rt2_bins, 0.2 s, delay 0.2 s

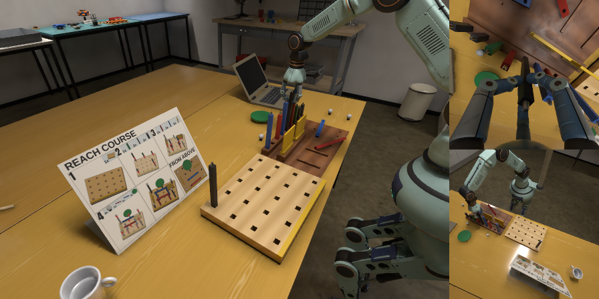R 523 -174 911, -1 0 -100, 4 100 0, 10, tips 0 -11 144, 13 5 145, -13 4 146. Base. Camera 182 848 1373, 47 -67 -58, -82 -57 -1

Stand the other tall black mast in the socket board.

0 120 133 162 128 128 128 255 128 128 128 128 128 128 128 128 128 128 128 128
